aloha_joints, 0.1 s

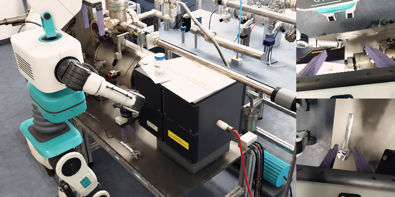R joints 49 9 -99 66 55 -62 158, 385 -33 94, 0 0 -100, 100 3 0, 50. L joints 141 20 -91 95 -40 101 -100, 302 43 756, 0 0 -100, 0 100 0, 128. Torso joints 385. Camera -435 -1348 1338, 50 68 -54, 78 -62 -5
[2.464, 0.347, -1.586, 1.654, -0.699, 1.764, -1.749, 1.00, 0.852, 0.157, -1.736, 1.158, 0.964, -1.089, 2.756, 0.39, 0.385]

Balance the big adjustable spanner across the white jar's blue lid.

[2.464, 0.347, -1.586, 1.654, -0.699, 1.764, -1.749, 1.00, 0.812, 0.114, -1.733, 1.055, 0.948, -1.042, 2.738, 0.39, 0.385]
